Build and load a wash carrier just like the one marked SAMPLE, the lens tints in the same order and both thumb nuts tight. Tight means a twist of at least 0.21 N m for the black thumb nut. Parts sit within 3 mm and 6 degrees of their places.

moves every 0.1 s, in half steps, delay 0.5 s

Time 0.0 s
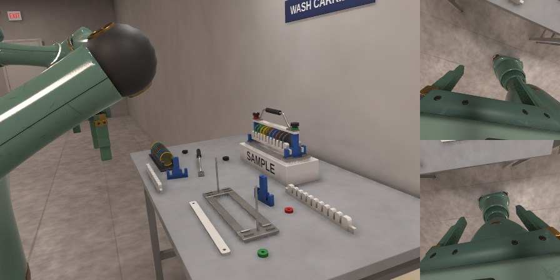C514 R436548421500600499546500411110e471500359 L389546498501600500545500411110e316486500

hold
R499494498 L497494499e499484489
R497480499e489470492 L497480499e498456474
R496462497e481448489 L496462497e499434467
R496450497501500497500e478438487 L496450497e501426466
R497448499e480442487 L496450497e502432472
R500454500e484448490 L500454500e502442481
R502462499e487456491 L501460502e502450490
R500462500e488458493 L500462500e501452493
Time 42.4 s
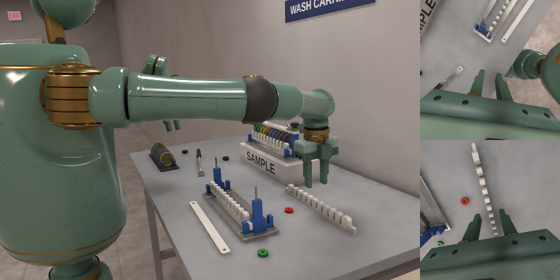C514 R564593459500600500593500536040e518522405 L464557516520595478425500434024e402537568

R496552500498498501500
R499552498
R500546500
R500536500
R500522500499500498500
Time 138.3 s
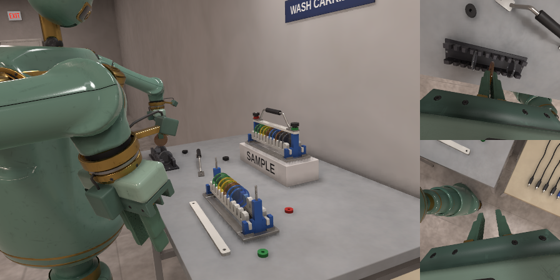C514 R474563351516596525584500446026e406513296 L437581596501600500536500407004e381494561

L553474400e518476500
L557478394e528480506
L558482391e538486513
L557482389e546490517
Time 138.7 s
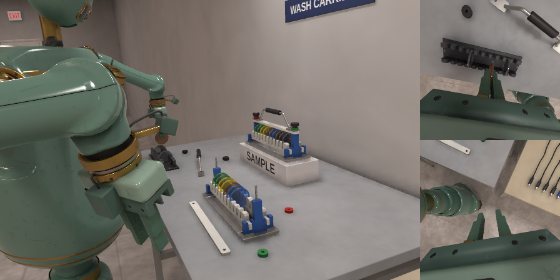C514 R474563351516596525584500446026e406513296 L439577591501600501536500407004e381492561

L557484389e558498523
L559484388e567506527
L559484390e581516529
L559484390e594534532
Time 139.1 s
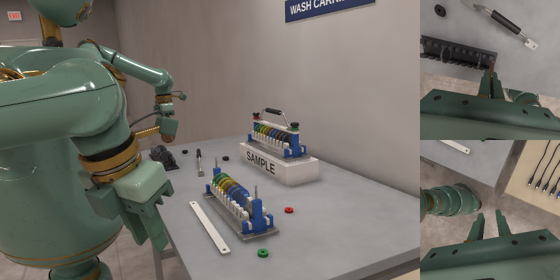C514 R474563351516596525584500446026e406513296 L451572570501600501536501407004e385486561

L559482390e607554532
L558484391e621584527
L552486398498500501500e626632520
L549486409e629672499
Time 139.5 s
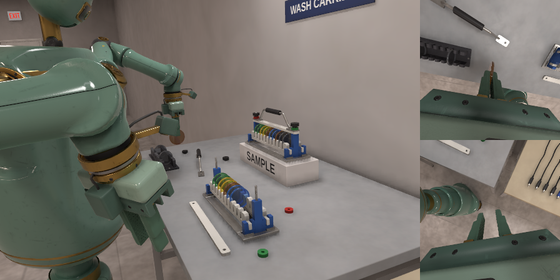C514 R474563351516596525584500446026e406513296 L463568547501600501536501407004e397485565

L552486407e645668464
L559484397e654614437
L563480388501502497500e651542423
L560480388e630490424
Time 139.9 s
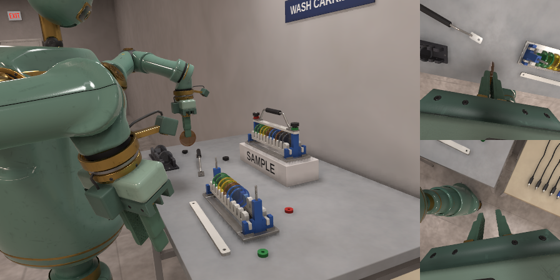C514 R474563351516596525584500446026e406513296 L475565524500600501536501407004e420497572

L557482389e613464422
L556484392499500498500e600458414
L558490391
L559498388
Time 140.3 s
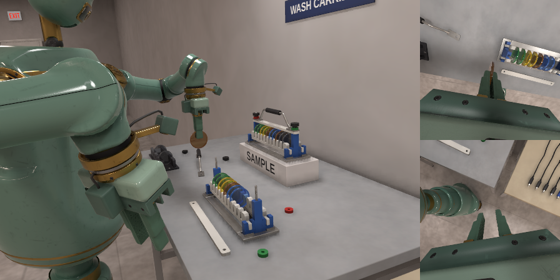C514 R474563351516596525584500446026e406513296 L487562503500600500536500407004e449528566

L554516393
L550540399497500499500e545540402
L543566416e525564416
L532586442e506578439
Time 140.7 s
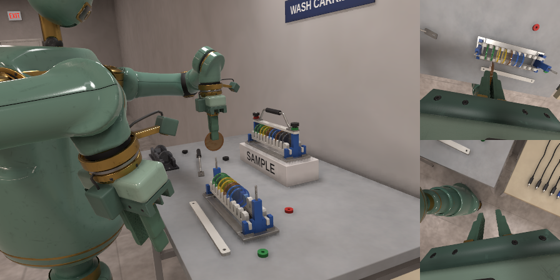C514 R474563351516596525584500446026e406513296 L499558480500600501535501406004e475522548

L517588467
L506572486497500499500
L503546496
hold
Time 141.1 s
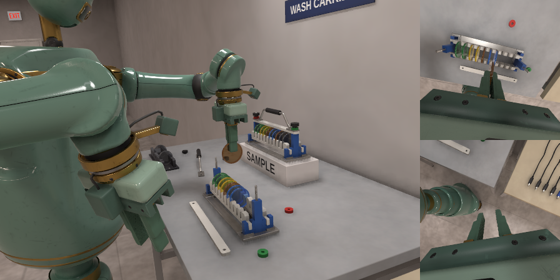C514 R474563351516596525584500446026e406513296 L511563457499600501535501406004e489524526

hold
hold
hold
hold
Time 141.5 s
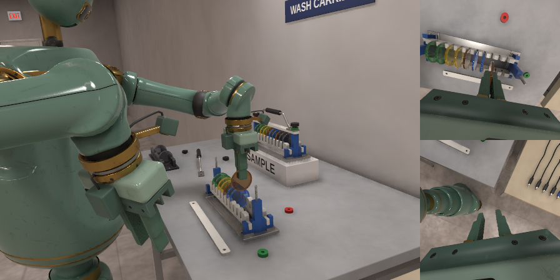C514 R474563351516596525584500446026e406513296 L515580451500600501535501406004e490538517

hold
L498502501
hold
L498500501
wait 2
L500512500
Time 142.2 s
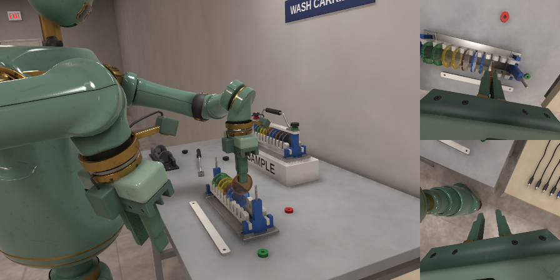C514 R474563351516596525584500446026e406513296 L515581451500600500535500406004e489540517

L500526500
L500532500
L500530500
L498528501e487528497
L498528501499500498500
